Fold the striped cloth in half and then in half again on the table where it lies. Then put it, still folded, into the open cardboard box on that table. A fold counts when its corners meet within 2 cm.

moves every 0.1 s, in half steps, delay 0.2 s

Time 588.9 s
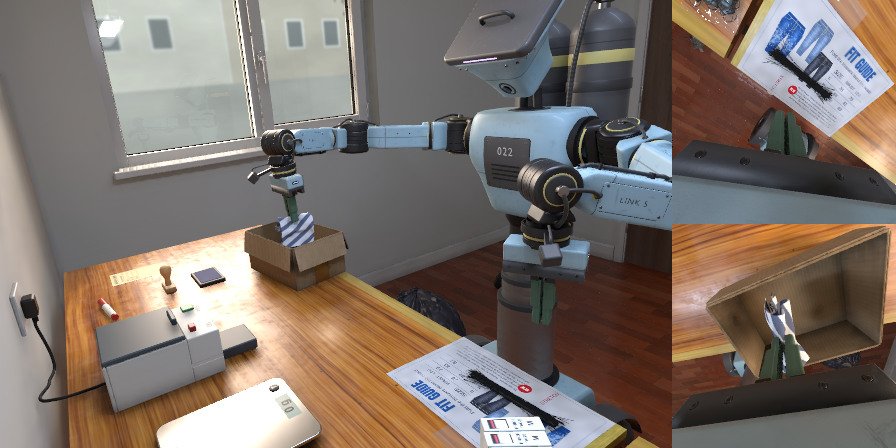C517 R462589550506600504446500584006e509540603 L572594409500600500417500555003e645557415

R493566514
R487552522
R482542526
R481538528
R481536530
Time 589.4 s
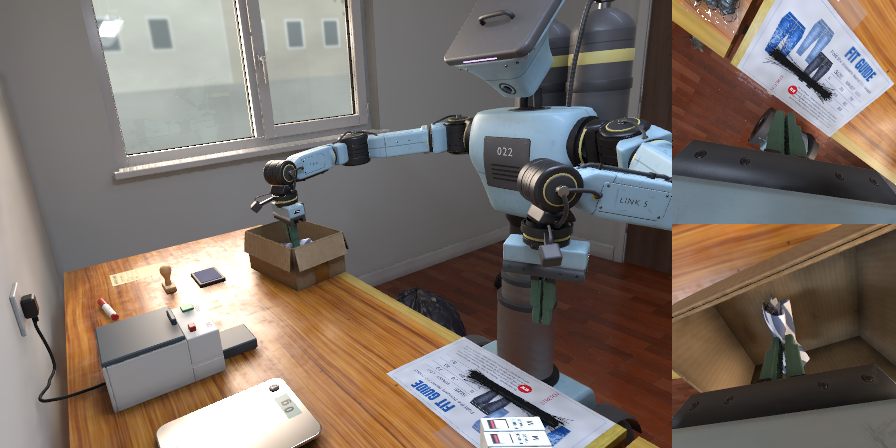C517 R460608554506600504446500584006e509549605 L572594409500600500417500555003e645557415

R483534527
R485536523
R490534517
R493528512
R498518507
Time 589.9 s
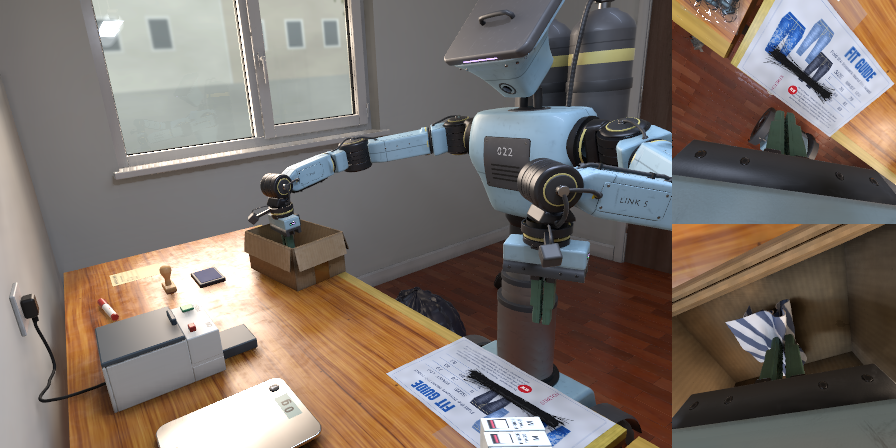C517 R455618561506600504446500584006e510553605 L572594409500600500417500555003e645557415

hold
hold
hold
R498490501500504500500
R497478503
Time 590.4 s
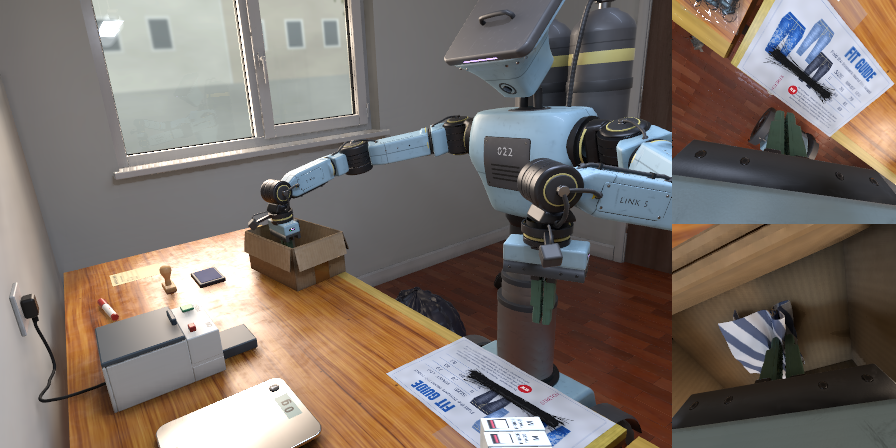C517 R454622563506600504446500584006e510555605 L572594409500600500417500555003e645557415

R496474507502504499500
R496474509502506499500
R494478510500506500500
R494480510500504500500
R498488507
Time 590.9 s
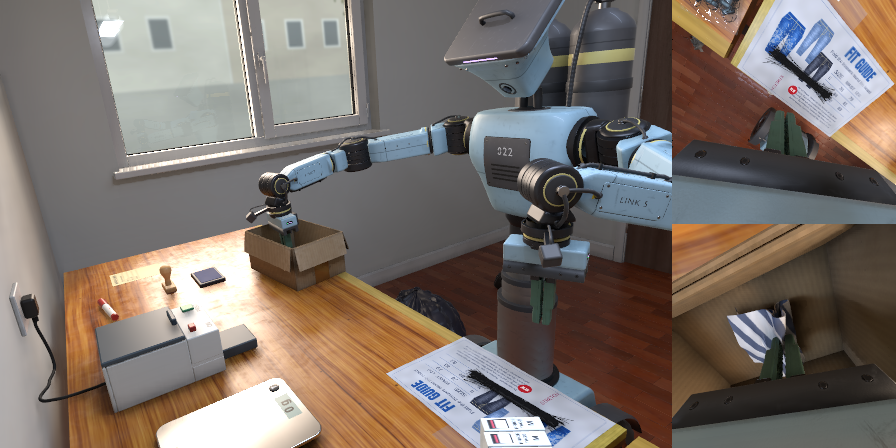C517 R453616565506600504450500586006e510553606 L572594408500600500417500555003e645557415

R501496502500502500500
R500500500
hold
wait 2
R498508501
R499514502500502500500
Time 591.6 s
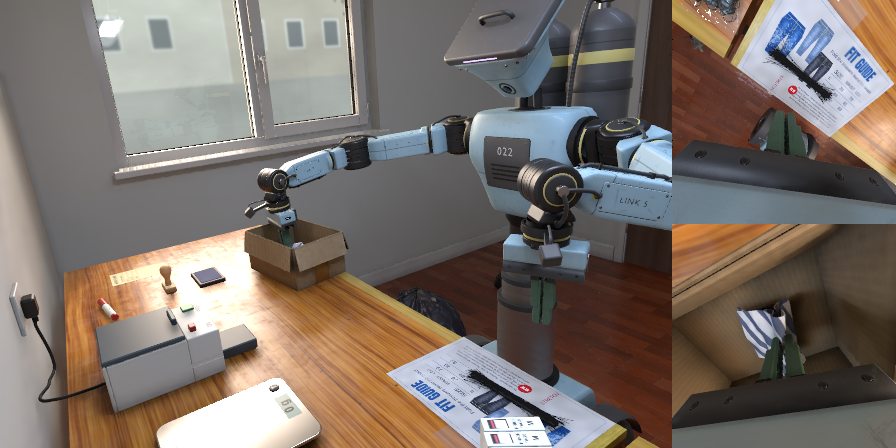C517 R453614566506600504451500587006e510551607 L572594409500600500417500555003e645557415

R499516502
R499514502500502500500
R500514500
R500512500
R500508500
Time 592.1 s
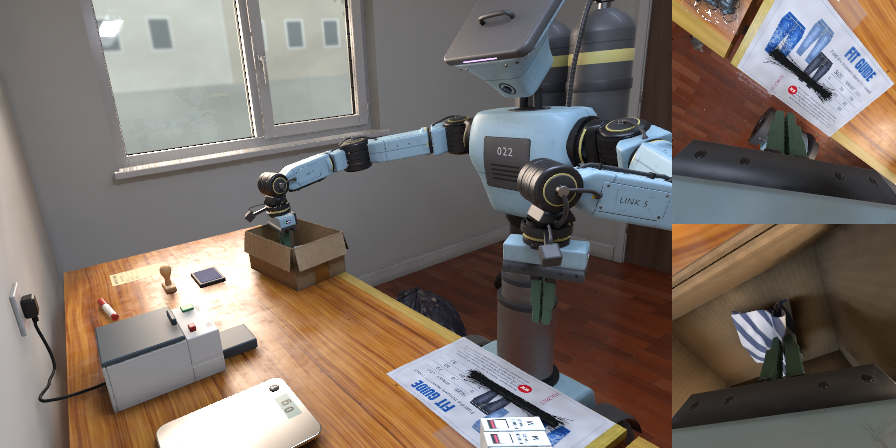C517 R453617566507600504452500588006e510553606 L572594409500600500417500555003e645557415

hold
hold
hold
R501500502500500500514
R501498502500500500517
hold
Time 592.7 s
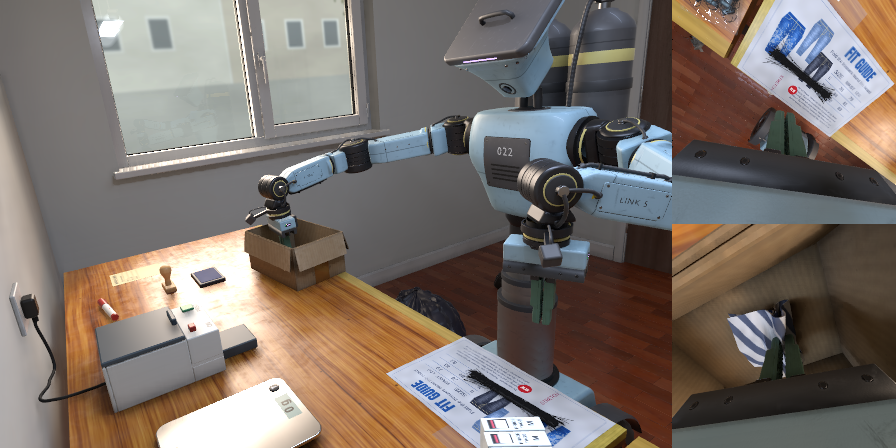C517 R453619566507600504452500588006e510554606 L572594409500600500417500555003e645557415

R501500502500502500511
R501500502
hold
hold
hold
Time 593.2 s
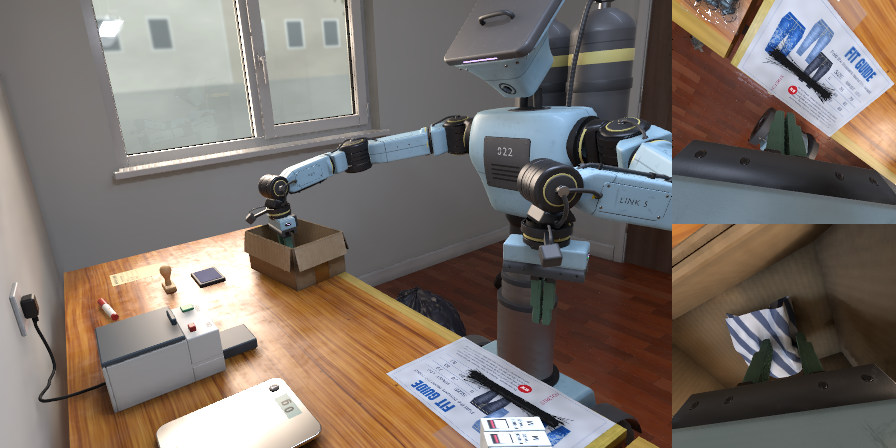C517 R453619567507600504453500588034e510553607 L572594409500600500417500555003e645557415

hold
hold
R500478500
R501456498500498500490
R504454484498496501500
R509466473497494503480
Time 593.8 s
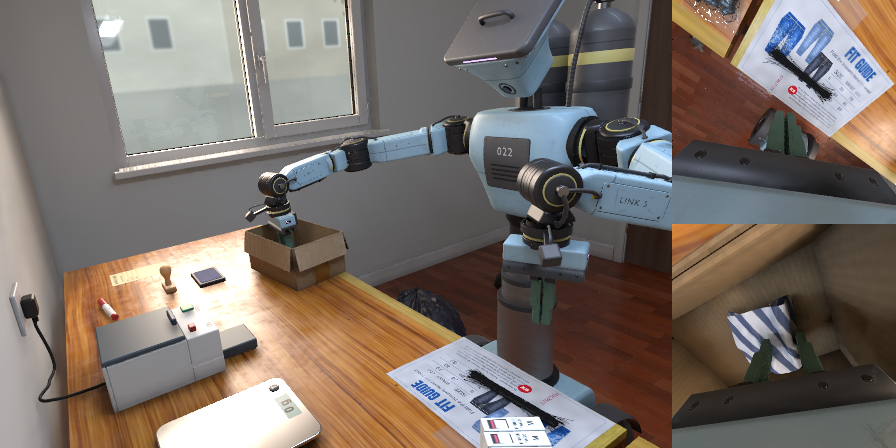C517 R453616567507600504453500588034e510553607 L572594409500600500417500555003e645557415

R515486463497492503500e497486495
R516504459499492502494
R517518454499492502500
R516524459499494502500
R508516477
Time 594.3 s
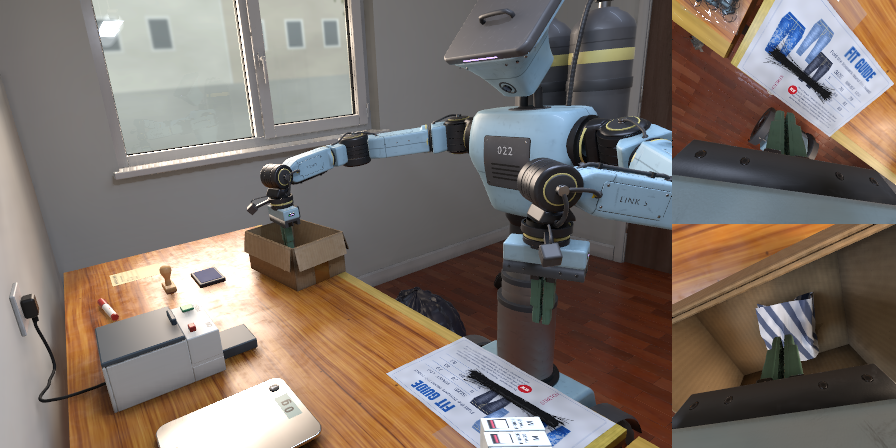C517 R456611558504600502447500585004e510549606 L572594409500600500417500555003e645557415

hold
R500500500
hold
R502502499
R501512496501498502500
R502524493
R501528498
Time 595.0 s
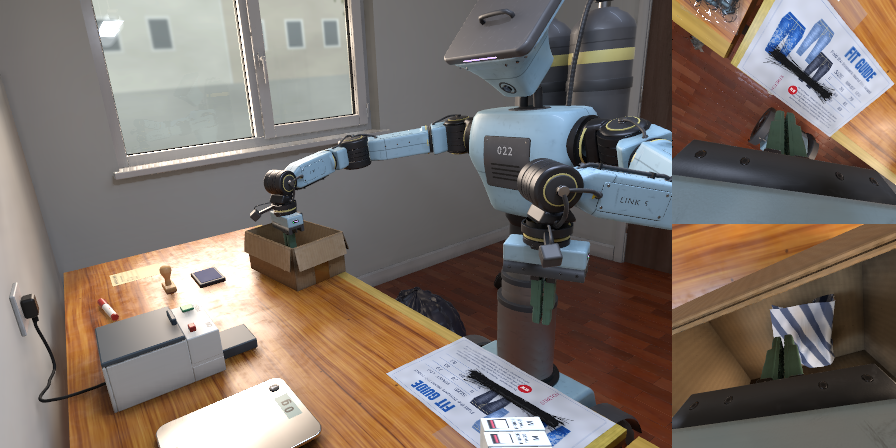C517 R458614553503600502446500584004e510550604 L572594408500600500417500555003e645557415

R499524504
R496518507
R496516507
R497510505
R499504502500500500497
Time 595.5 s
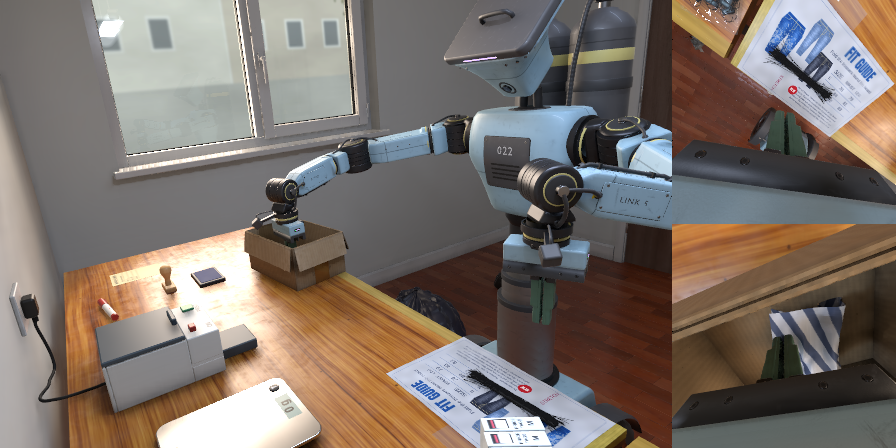C517 R458620553502600502445500583004e510553603 L572594409500600500417500555003e645557415

hold
R502500499500500500506
hold
R500500500
hold
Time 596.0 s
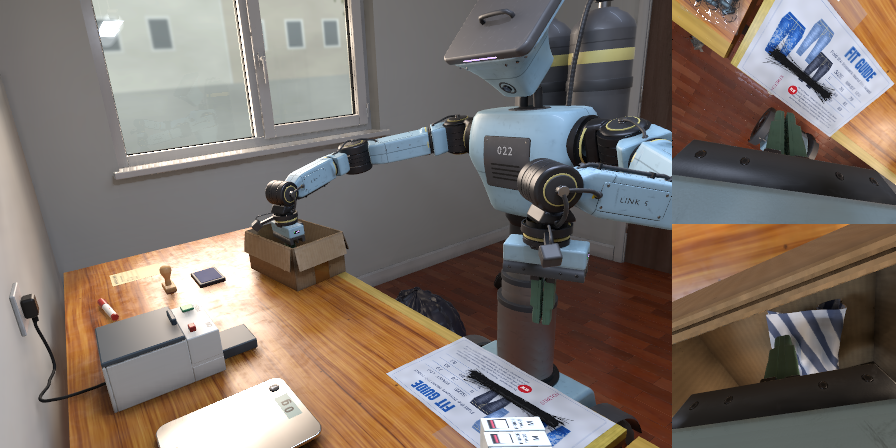C517 R457621554502600502445500583000e510554603 L572594409500600500417500555003e645557415

hold
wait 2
R500502500
R500504500
R500506500499500498500
R500508500
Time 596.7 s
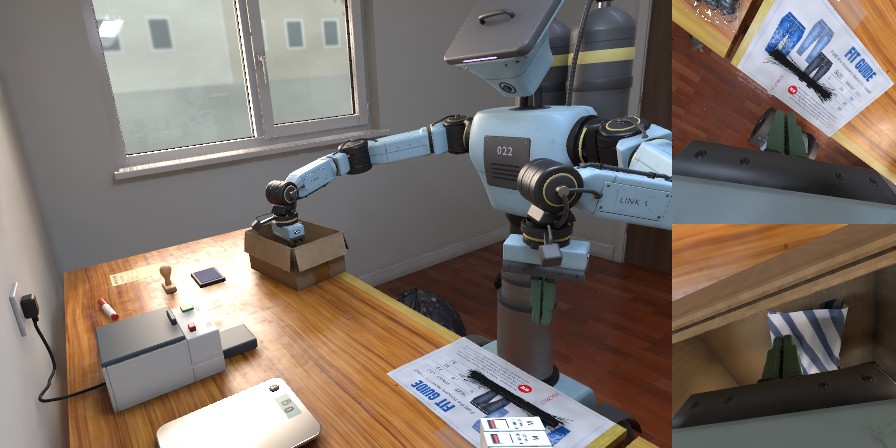C517 R457622554502600502445500583002e510554603 L572594409500600500417500555003e645557415

R500506500
R500504500
hold
R503504495
R506504492
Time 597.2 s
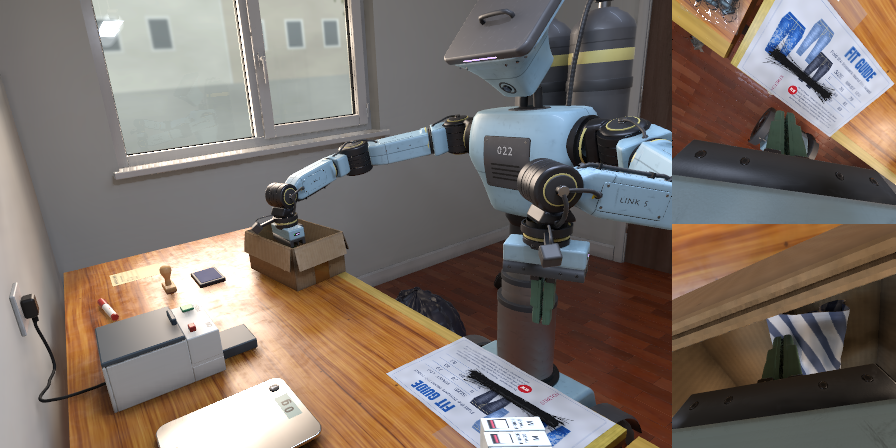C517 R457623554503600502445500583002e510555603 L572594409500600500417500555003e645557415

R508504490
R510504489
R511502487
R513502486
R511504487
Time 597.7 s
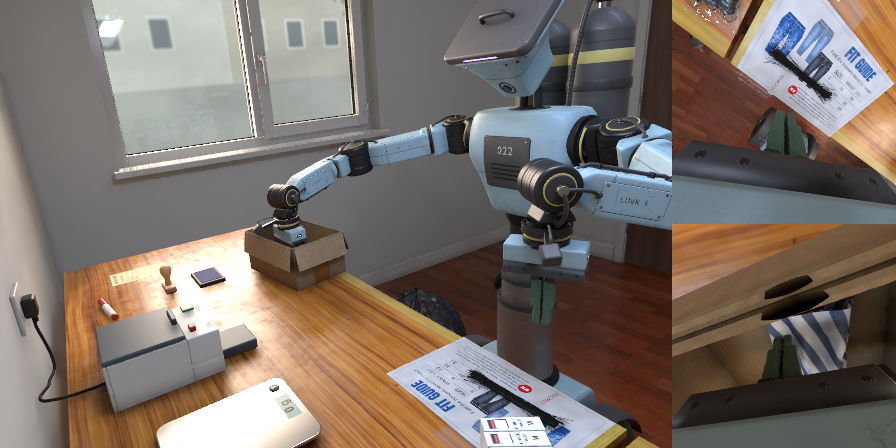C517 R459624552503600502445500583002e510555602 L572594409500600500417500555003e645557415

R510504489
R510502489
hold
R503504497
hold
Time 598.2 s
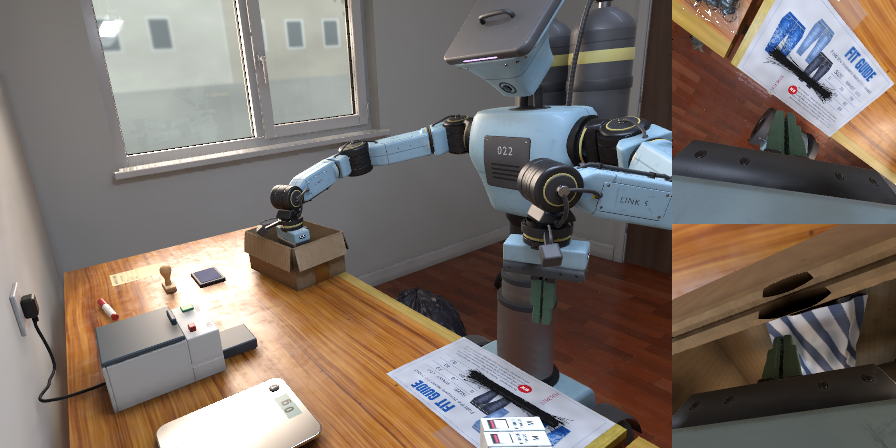C517 R462624549503600502445500583002e510555602 L572594409500600500417500555003e645557415

hold
R500496500
R500494500
R498492501
R497492503
R496494507
